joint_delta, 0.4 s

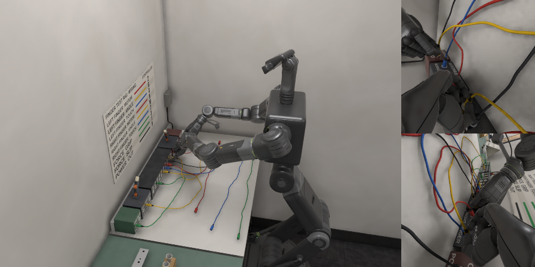R joints 25 39 -19 76 88 -58 -110, 549 -297 56, 62 5 -78, 0 100 7, 0, tips 17 39 106, 18 60 108, 6 45 62, -10 43 56, -22 42 51. L joints 62 -8 -86 47 46 -39 -38, 580 -138 33, 60 21 -77, -3 97 24, 3, tips 17 -34 107, 19 -58 109, 7 -45 63, -10 -44 55, -23 -42 51. Torso joints 365. Base. Camera 14 1551 1296, 20 -83 -53, -97 -23 -1

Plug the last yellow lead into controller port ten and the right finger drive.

R499501500502500500501501t503520486i504480487m500500500r500500500l501499501 L493516494533487500505506t500503500i499495499m500501503r500502502l501501502
